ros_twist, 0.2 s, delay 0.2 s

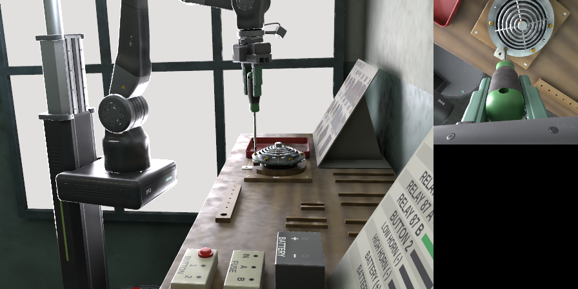R 502 -67 221, 1 0 -100, 79 -62 1, 31. Base. Camera 893 -1253 378, -38 90 -23, 93 38 -4

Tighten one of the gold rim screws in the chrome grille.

twist: {linear: {x: -0.001, y: 0.012, z: -0.001}, angular: {x: 0.03, y: 0.02, z: -2.04}}
gripper: {position: 0.021}
cmd_vel: {linear: {x: 0.000, y: 0.000}, angular: {z: 0.00}}
